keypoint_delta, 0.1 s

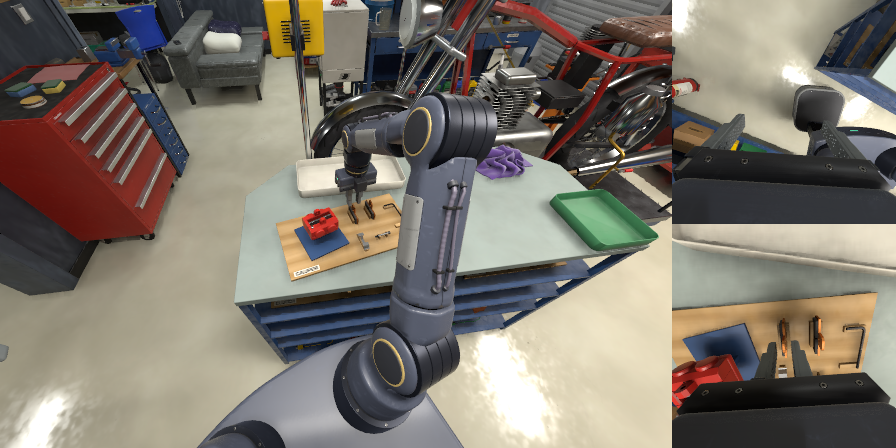R 56 569 555, 0 100 1, 94 0 34, 20. L -510 372 48, 0 100 0, 87 0 50, 110. Base. Head -30 51. Camera 658, 0 78 63, 100 0 0

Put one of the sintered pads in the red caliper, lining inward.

R503512497 L500500500500500500500500500 B500500500
